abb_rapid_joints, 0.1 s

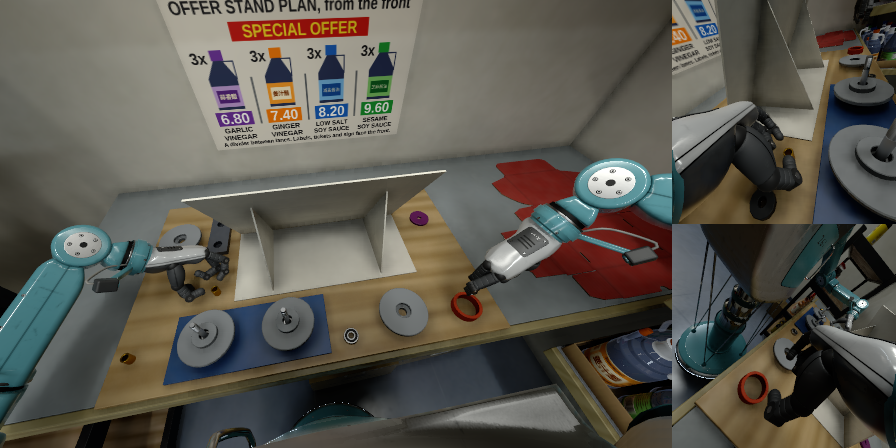R joints 56 91 -64 122 120 -67 -80, 290 -321 113, 0 0 -100, -18 98 0, 35, tips 15 13 111, 15 82 112, 6 43 74. L joints 25 39 -17 97 83 -82 -20, 414 209 37, -36 -31 -88, -65 76 0, 17, tips 17 -25 106, 17 -69 107, 6 -44 75. Torso joints 353. Base. Camera 130 -13 526, 65 -11 -75, -16 -99 0
T_ROB_R: MoveAbsJ [55.6,90.8,-64.0,122.1,120.5,-67.3,-79.5], vmax, fine, tool0;
T_ROB_R: g_MoveTo 34.5;
T_ROB_R: Set_thumb [14.8,12.9,111.0];
T_ROB_R: Set_index [15.3,81.6,111.9];
T_ROB_R: Set_middle [6.3,43.3,74.2];
T_ROB_L: MoveAbsJ [24.7,39.0,-16.7,97.3,83.2,-82.0,-19.6], vmax, fine, tool0;
T_ROB_L: g_MoveTo 16.6;
T_ROB_L: Set_thumb [16.6,-24.8,106.4];
T_ROB_L: Set_index [17.1,-69.2,107.5];
T_ROB_L: Set_middle [6.2,-43.6,74.5];
Set_torso [352.6];
Set_base [0.0,0.0,0.0];

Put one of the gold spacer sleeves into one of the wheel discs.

T_ROB_R: g_MoveTo 34.6;
T_ROB_R: Set_thumb [14.7,12.2,111.8];
T_ROB_R: Set_index [15.4,81.6,111.9];
T_ROB_R: Set_middle [6.3,43.6,73.8];
T_ROB_L: MoveAbsJ [23.5,38.3,-17.3,96.4,82.4,-80.7,-21.1], vmax, fine, tool0;
T_ROB_L: Set_thumb [16.8,-24.4,106.6];
T_ROB_L: Set_index [17.1,-69.3,107.4];
T_ROB_L: Set_middle [6.2,-43.7,73.9];
